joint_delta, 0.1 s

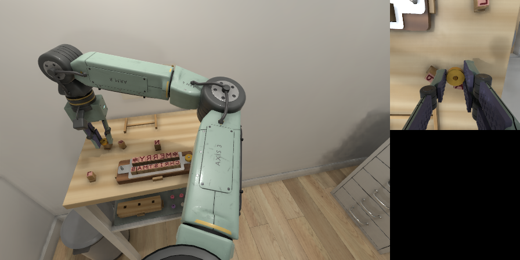R joints 28 103 -78 100 -75 99 -106, 677 199 68, 1 0 -100, -2 100 0, 24. Torso joints 579. Base. Camera 237 -16 474, 72 -14 -68, -19 -98 0

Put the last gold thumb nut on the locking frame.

R537499517561518501527497 B500500500
